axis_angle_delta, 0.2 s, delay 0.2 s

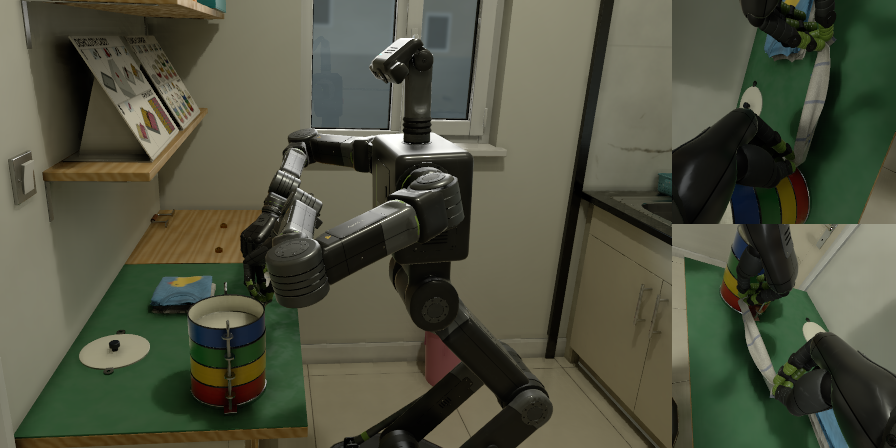R 362 -87 138, 0 11 -99, 67 74 8, 0, tips 15 39 123, 19 52 125, 5 46 125, -12 47 122, -28 49 109. L 358 75 136, 0 34 -94, -84 51 18, 0, tips 14 -39 125, 21 -51 126, 3 -47 125, -13 -47 121, -28 -49 110. Base. Camera 371 1274 700, -13 -94 -31, -99 13 3

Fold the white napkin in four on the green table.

right position: -0.8 -1.0 -1.0; thumb: 0.3 2.2 -1.0; index: 0.0 -1.2 -0.6; middle: -0.1 -0.6 -0.3; ring: 0.0 0.0 0.0; little: 0.0 0.0 0.0
left position: -2.0 -1.1 -0.9; rotation: -0.67 0.03 -0.74 0.7; gripper: 0.0; thumb: 0.5 -3.1 -1.4; index: -0.2 1.9 -0.9; middle: 0.1 0.7 -0.4; ring: 0.0 0.0 0.0; little: 0.0 0.0 0.0
base: 0.0 0.0 0.0
